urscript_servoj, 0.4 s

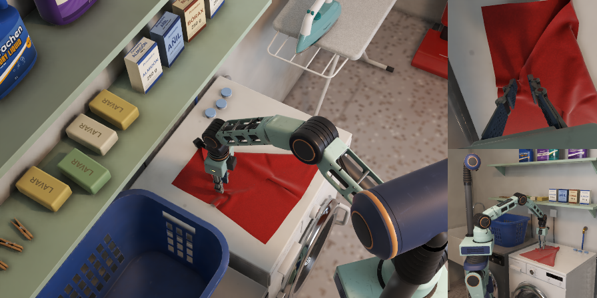R joints -31 63 11 68 -12 51 -10, 528 377 894, 0 0 -100, 81 -58 0, 28. Torso joints 458. Camera -382 515 2478, 55 -9 -83, -23 -97 -4
servoj([-0.5468, 1.0935, 0.1863, 1.1790, -0.2144, 0.8917, -0.1797])
rq_move(203)
set_torso([0.458])

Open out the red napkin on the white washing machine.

servoj([-0.5788, 1.1094, 0.1241, 1.1380, -0.1422, 0.9069, 0.0660])
